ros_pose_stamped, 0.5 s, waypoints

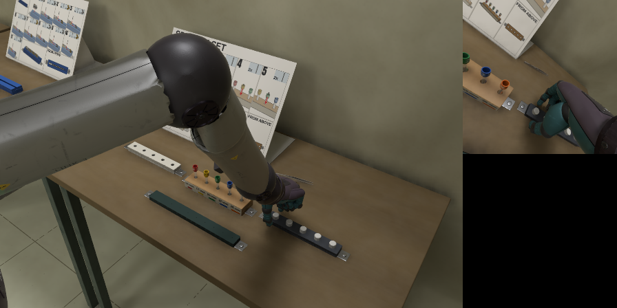R 690 23 28, 6 2 -100, 96 26 6, 24, tips 15 17 124, 16 69 126, 7 43 74, -10 40 66, -21 39 60. Base. Camera 181 -442 725, 50 62 -61, 78 -63 0
pose: {position: {x: 0.6904, y: 0.0231, z: 0.0280}, orientation: {x: 0.608, y: 0.793, z: 0.024, w: 0.018}}
gripper: {position: 0.0243}
thumb: {thumb_x: 0.0153, thumb_y: 0.0167, thumb_z: 0.1245}
index: {index_x: 0.0155, index_y: 0.0688, index_z: 0.1257}
middle: {middle_x: 0.0067, middle_y: 0.0430, middle_z: 0.0742}
ring: {ring_x: -0.0102, ring_y: 0.0401, ring_z: 0.0659}
little: {little_x: -0.0214, little_y: 0.0386, little_z: 0.0595}
base: {forward: 0.0000, left: 0.0000, turn_left: 0.000}

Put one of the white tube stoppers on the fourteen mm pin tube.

pose: {position: {x: 0.6904, y: 0.0230, z: 0.0281}, orientation: {x: 0.608, y: 0.793, z: 0.024, w: 0.018}}
gripper: {position: 0.0090}
thumb: {thumb_x: 0.0154, thumb_y: 0.0274, thumb_z: 0.1240}
index: {index_x: 0.0156, index_y: 0.0612, index_z: 0.1246}
middle: {middle_x: 0.0067, middle_y: 0.0425, middle_z: 0.0734}
ring: {ring_x: -0.0102, ring_y: 0.0400, ring_z: 0.0644}
little: {little_x: -0.0208, little_y: 0.0391, little_z: 0.0586}
base: {forward: -0.0005, left: -0.0001, turn_left: 0.000}
